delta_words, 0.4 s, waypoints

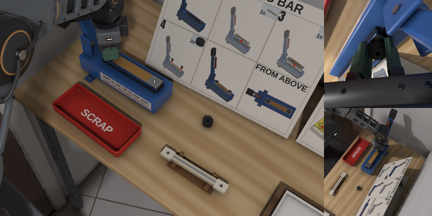R -115 721 688, 0 100 1, -17 -1 99, 24. Camera 815, 2 81 58, 100 -2 0

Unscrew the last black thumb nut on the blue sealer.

R left 1 near 1 cw 10 open 15
